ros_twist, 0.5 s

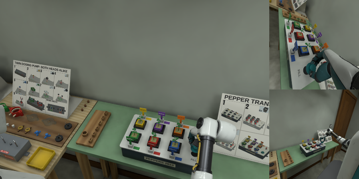R 495 -475 138, 0 0 -100, 81 59 0, 19, tips 15 29 124, 24 62 125, 6 64 125, -10 42 56, -22 42 51. Base. Camera -185 -373 997, 76 18 -63, 18 -98 -6

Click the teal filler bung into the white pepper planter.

twist: {linear: {x: -0.001, y: 0.000, z: -0.013}, angular: {x: 0.00, y: 0.00, z: 0.00}}
gripper: {position: 0.005}
thumb: {thumb_x: 0.000, thumb_y: 0.000, thumb_z: 0.000}
index: {index_x: 0.000, index_y: 0.000, index_z: 0.000}
middle: {middle_x: 0.001, middle_y: -0.003, middle_z: -0.002}
ring: {ring_x: 0.000, ring_y: 0.000, ring_z: 0.000}
little: {little_x: 0.000, little_y: 0.000, little_z: 0.000}
cmd_vel: {linear: {x: 0.000, y: 0.000}, angular: {z: 0.000}}
